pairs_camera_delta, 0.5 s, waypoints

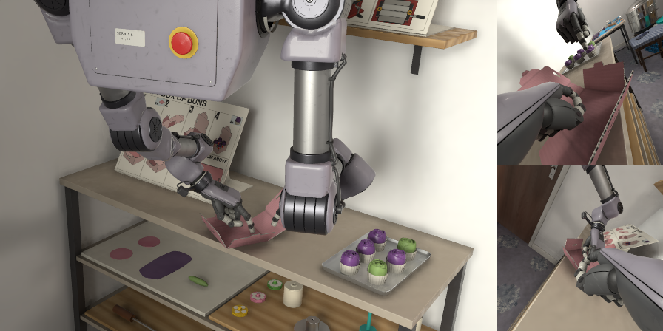R 120 161 1477, -12 89 45, -79 -36 50, 0, tips 33 78 94, 26 110 122, 5 40 64, -11 38 58, -27 36 55. L -48 172 1638, 13 93 34, -98 8 16, 0, tips 33 -78 95, 26 -107 122, 5 -40 63, -11 -38 58, -27 -36 55. Base. Camera 764, 4 -93 -36

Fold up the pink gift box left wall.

R: position x=-34 y=-1 z=+16 rotation rx=+0.2 ry=-8.8 rz=-2.0 thumb thumb_x=+0 thumb_y=+1 thumb_z=+0 index index_x=+0 index_y=+0 index_z=+0 middle middle_x=+0 middle_y=+0 middle_z=+0 ring ring_x=+0 ring_y=+0 ring_z=+0 little little_x=+0 little_y=+0 little_z=+1 | L: position x=+1 y=-18 z=-7 rotation rx=+0.0 ry=+0.0 rz=+0.1 thumb thumb_x=+0 thumb_y=+0 thumb_z=+1 index index_x=+0 index_y=-3 index_z=-1 middle middle_x=+0 middle_y=+0 middle_z=+0 ring ring_x=+0 ring_y=+0 ring_z=+0 little little_x=+0 little_y=+0 little_z=+0 | base forward=+0 left=+0 turn_left=+0.0
